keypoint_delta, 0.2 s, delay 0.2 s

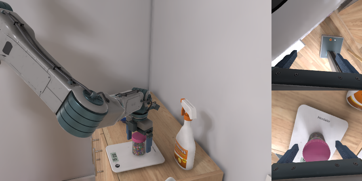R 19 607 823, 0 100 -1, 67 0 -74, 105. L -809 239 1228, 0 100 0, 89 0 -46, 110. Camera 678, 0 41 91, 100 -1 0

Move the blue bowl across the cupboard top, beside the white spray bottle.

R523464525 L500500500500500500500500500
